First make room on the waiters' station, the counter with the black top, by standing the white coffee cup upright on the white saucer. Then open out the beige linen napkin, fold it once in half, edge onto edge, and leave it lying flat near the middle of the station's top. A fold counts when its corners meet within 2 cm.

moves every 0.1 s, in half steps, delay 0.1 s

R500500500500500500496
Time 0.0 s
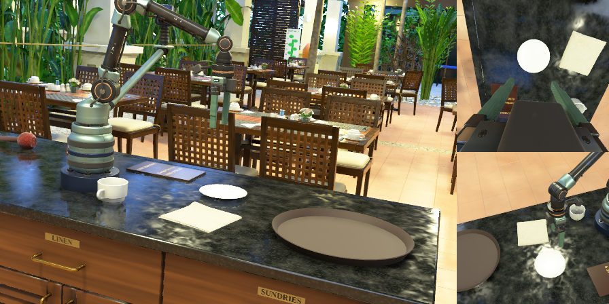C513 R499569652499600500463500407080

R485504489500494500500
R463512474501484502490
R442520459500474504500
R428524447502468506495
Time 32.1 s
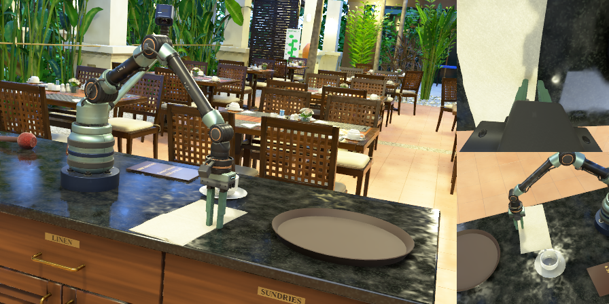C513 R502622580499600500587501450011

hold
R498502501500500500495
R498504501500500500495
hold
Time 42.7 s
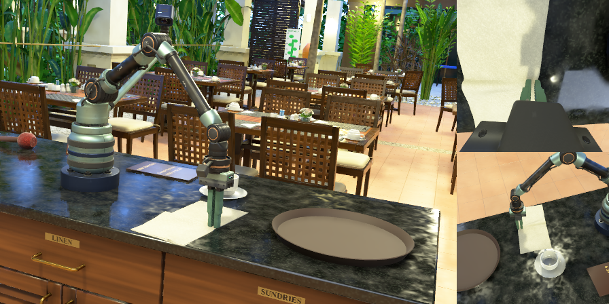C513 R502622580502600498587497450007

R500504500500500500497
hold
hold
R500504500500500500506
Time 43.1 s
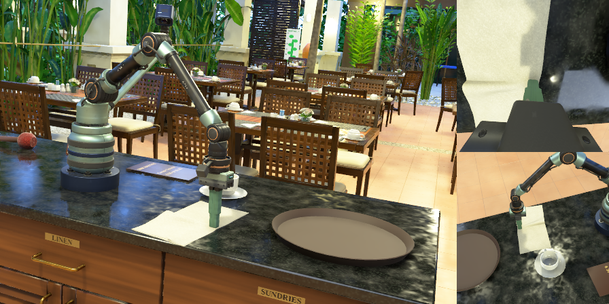C513 R502622580502600498587497450000

hold
hold
hold
hold
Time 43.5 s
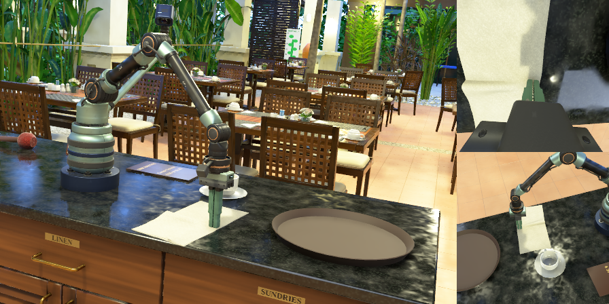C513 R502622580502600498587497450002

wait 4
R501492502
R504480500501500502500
R506474498502500504500
R506476498
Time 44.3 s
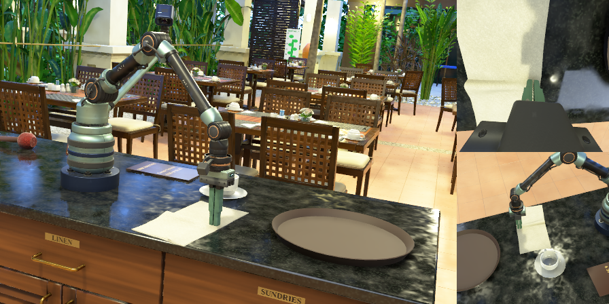C513 R503620580501600499587498450002

R504486498501500502500
hold
hold
R499506498500500500516
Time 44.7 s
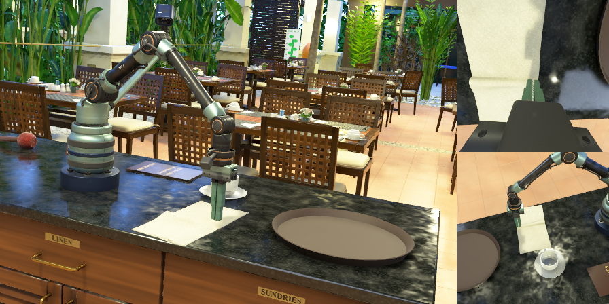C513 R503617579500600500587500450002

R499512498499500498500
hold
hold
hold
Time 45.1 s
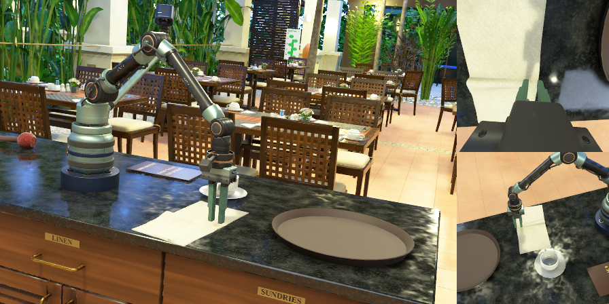C513 R503619579501600499587499450018

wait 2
R504504498
R509510496501500502500
R509512496
R505514496
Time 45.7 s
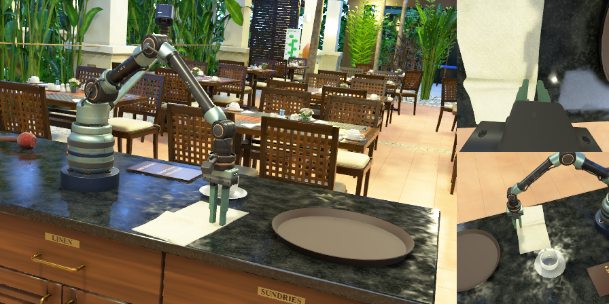C513 R505620579500600500587500450018

R502512499
R500506500
hold
R500504500
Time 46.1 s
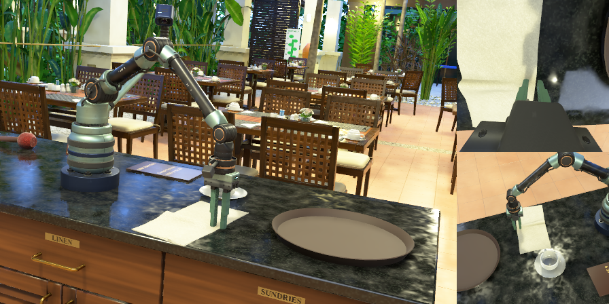C513 R505622578500600500587500450018

hold
hold
hold
R500502500
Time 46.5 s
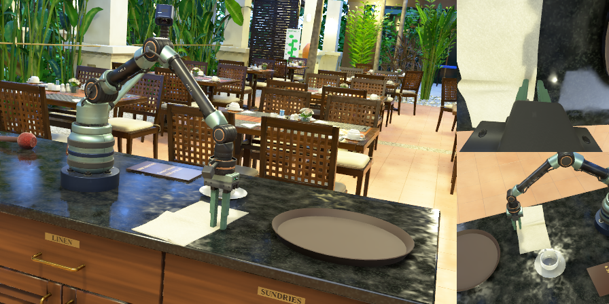C513 R505622578500600500587500450018

hold
R500504500
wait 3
R498504501500500500492
hold
hold
R500504500500500500497
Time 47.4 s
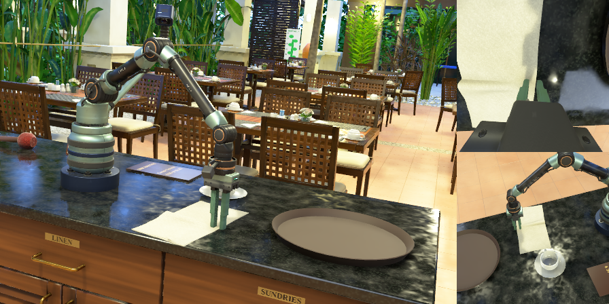C513 R505622578500600500587500450011

hold
hold
hold
hold
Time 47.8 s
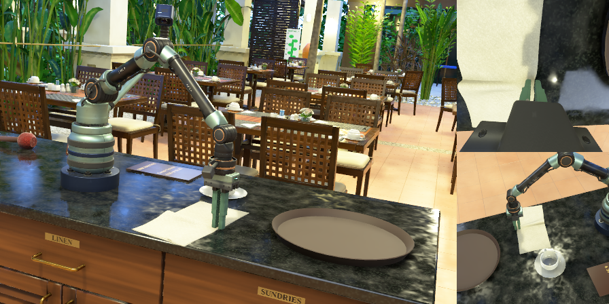C513 R505622578500600500587500450008

hold
hold
hold
hold
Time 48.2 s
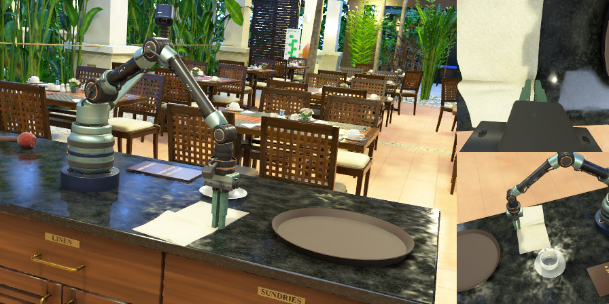C513 R505622578500600500587500450008

hold
hold
hold
hold
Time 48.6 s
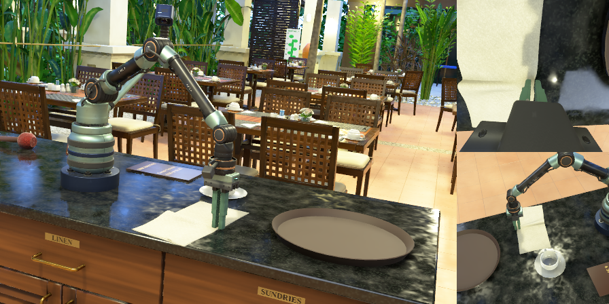C513 R505622578500600500587500450008

hold
hold
hold
hold
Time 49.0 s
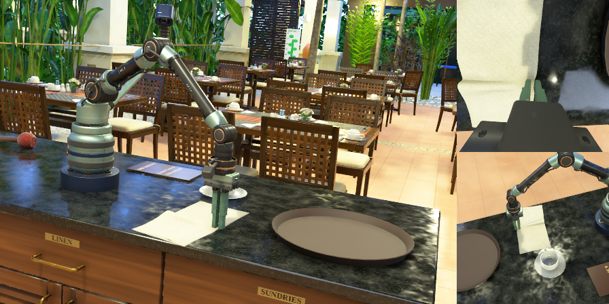C513 R505622578500600500587500450008

hold
hold
hold
hold
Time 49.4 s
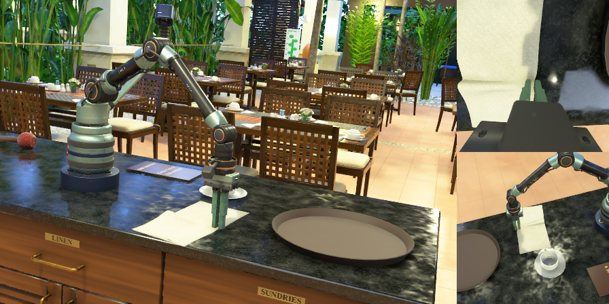C513 R505622578500600500587500450008

hold
hold
hold
hold
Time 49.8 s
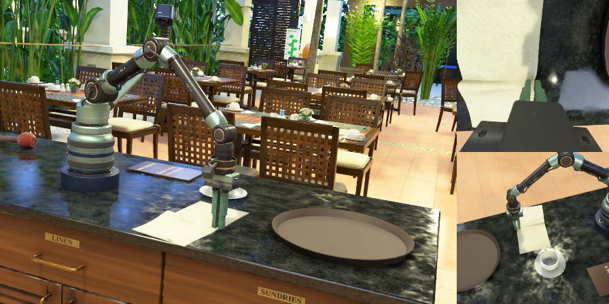C513 R505622578500600500587500450008

hold
hold
hold
hold
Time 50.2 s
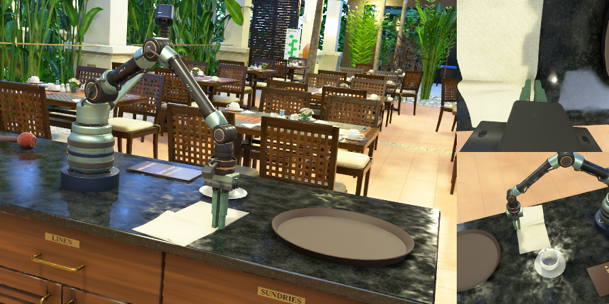C513 R505622578500600500587500450008

hold
hold
hold
hold
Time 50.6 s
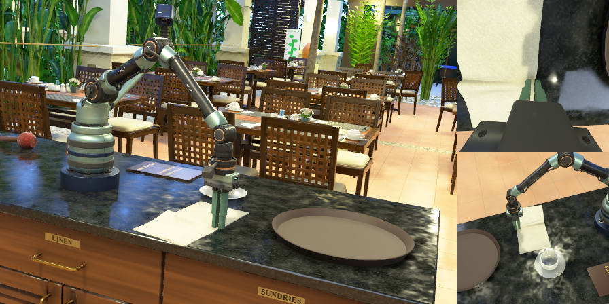C513 R505622578500600500587500450008

hold
hold
hold
hold
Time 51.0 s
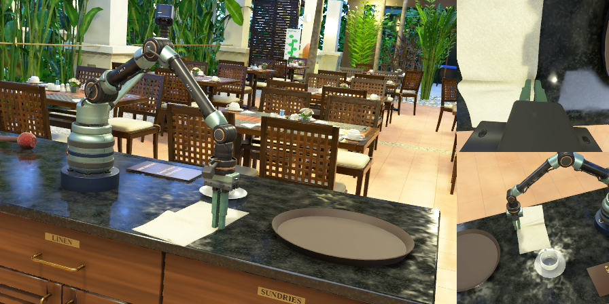C513 R505622578500600500587500450008

hold
hold
R498506501
hold
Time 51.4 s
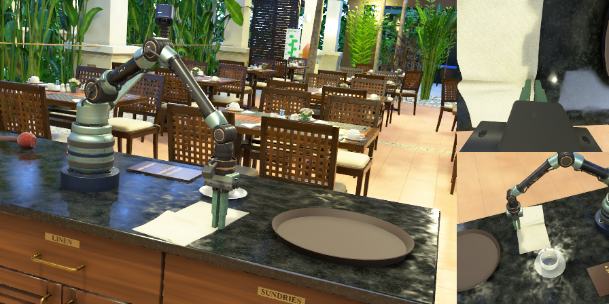C513 R505622578500600500587500450008

R498504501
hold
hold
hold
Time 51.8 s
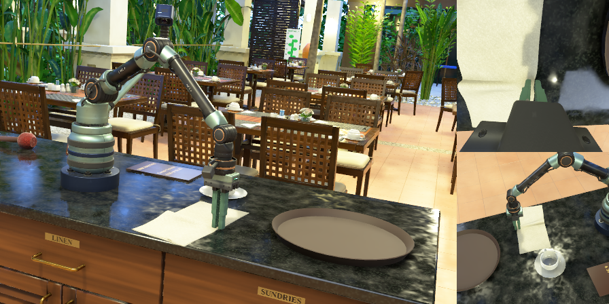C513 R505622578500600500587500450008

hold
hold
hold
hold
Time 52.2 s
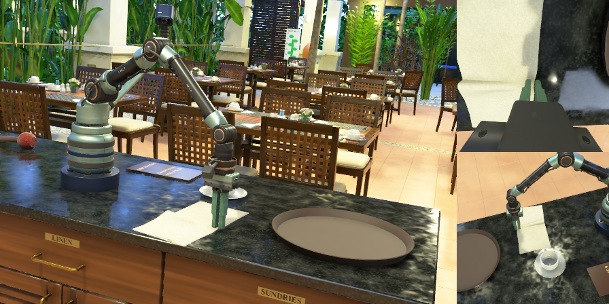C513 R505622578500600500587500450008

hold
hold
hold
hold
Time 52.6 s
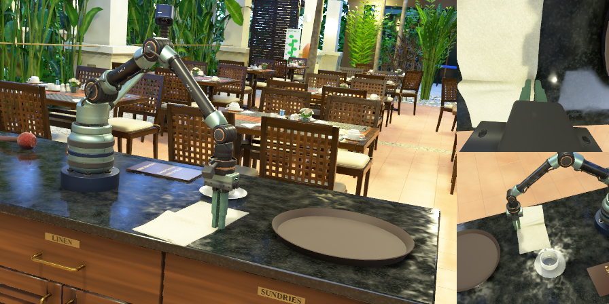C513 R505622578500600500587500450008

hold
hold
hold
hold
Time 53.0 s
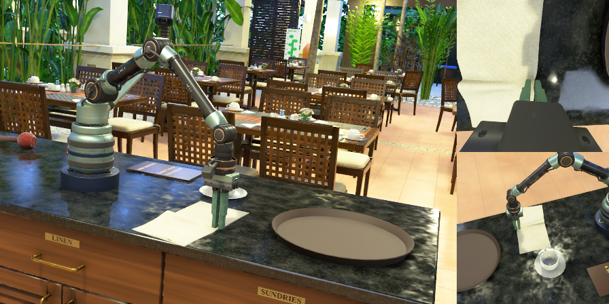C513 R505622578500600500587500450008

hold
hold
hold
hold
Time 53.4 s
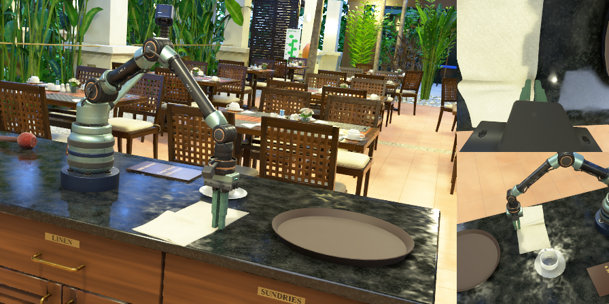C513 R505622578500600500587500450008

hold
hold
hold
hold
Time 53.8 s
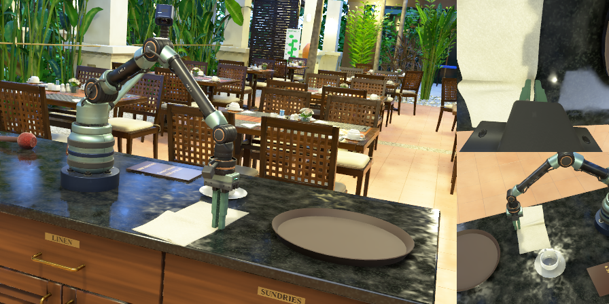C513 R505622578500600500587500450008

hold
R498502501
hold
R498504501500500500495
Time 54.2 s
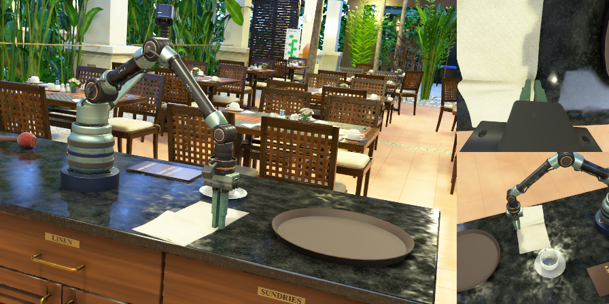C513 R505622578500600500587500450007

hold
hold
hold
R498504501500500500504
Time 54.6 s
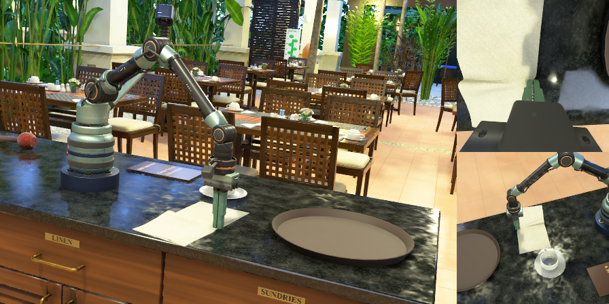C513 R505622578500600500587499450001

R500500500
hold
hold
hold
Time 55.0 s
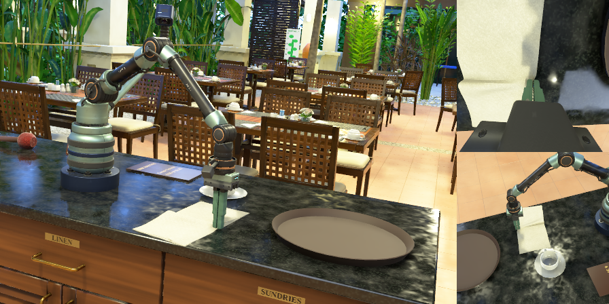C513 R505622578500600500587500450002

hold
R500486500
R501472502
R499470503
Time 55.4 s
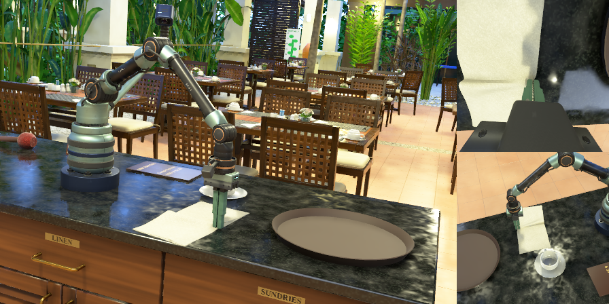C513 R505620578500600500587500450002

R497476503
R498486501
R500496500
hold
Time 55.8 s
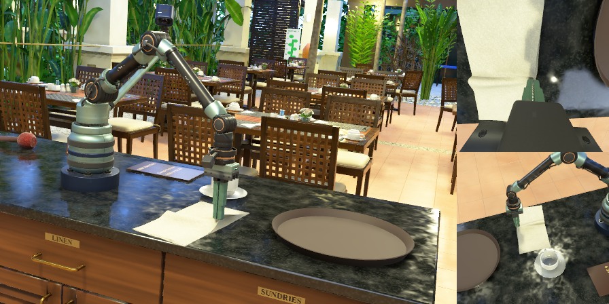C513 R504616579500600500587500450002

hold
hold
R494482502
R488464507
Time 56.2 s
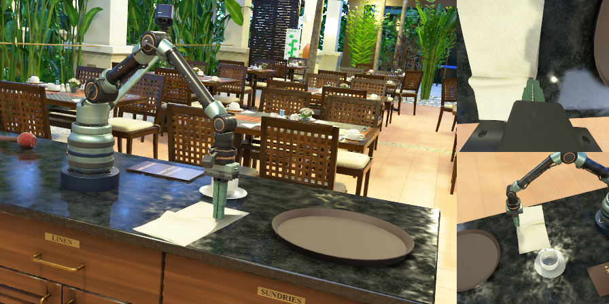C513 R504616579500600500587500450002

R480458510
R477462512
R479470511
R483480511
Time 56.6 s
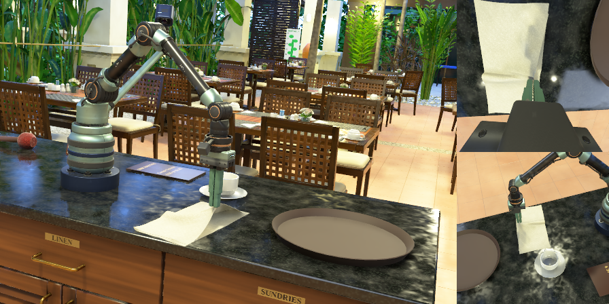C513 R500607581501600500587499450002

R490490506
hold
hold
hold
R476488514
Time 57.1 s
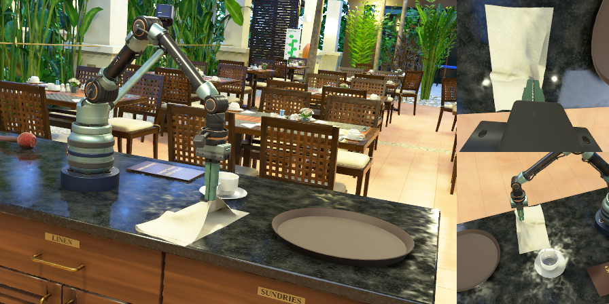C513 R498605582500600500587499450002

R450476530
R435476536
R428484541
R423492545
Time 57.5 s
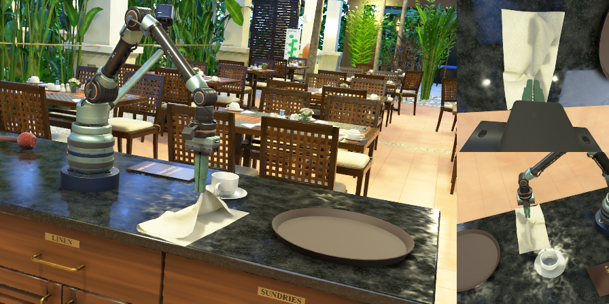C513 R487601589501600499587499450002

R421498546
R421504544
R421508544
R423516545
